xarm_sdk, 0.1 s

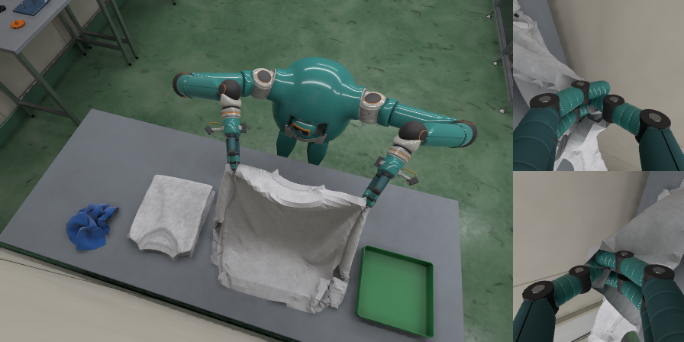R 565 -188 442, 84 30 -45, -42 -15 -89, 0, tips 0 -3 141, 12 5 144, -12 8 145. L 566 225 441, 84 -30 -45, 42 -15 89, 0, tips 0 -1 140, 12 3 141, -12 -8 146. Base. Camera 961 -3 1218, -45 -13 -88, -28 96 1
right.set_servo_cartesian([565.2, -187.8, 441.7, -116.5, 0.0, -70.3])
right.set_gripper_position(0)
right.move_thumb(0.0, -3.3, 141.5)
right.move_index(11.5, 5.2, 143.8)
right.move_middle(-11.5, 7.9, 144.9)
left.set_servo_cartesian([566.0, 224.7, 441.4, 116.6, 0.0, 70.3])
left.set_gripper_position(0)
left.move_thumb(0.0, -0.6, 140.4)
left.move_index(11.5, 3.0, 140.6)
left.move_middle(-11.5, -7.8, 145.6)
base.move(0.0, 0.0, 0.0)

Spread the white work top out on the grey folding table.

right.set_servo_cartesian([535.6, -187.3, 416.9, -121.5, 0.0, -70.3])
right.move_thumb(0.0, 13.7, 130.8)
right.move_index(11.5, -8.7, 136.7)
right.move_middle(-11.5, -8.6, 136.4)
left.set_servo_cartesian([535.2, 224.7, 416.6, 121.6, -0.2, 69.8])
left.move_thumb(0.0, -14.7, 131.7)
left.move_index(11.5, 9.2, 136.9)
left.move_middle(-11.5, 12.2, 136.5)
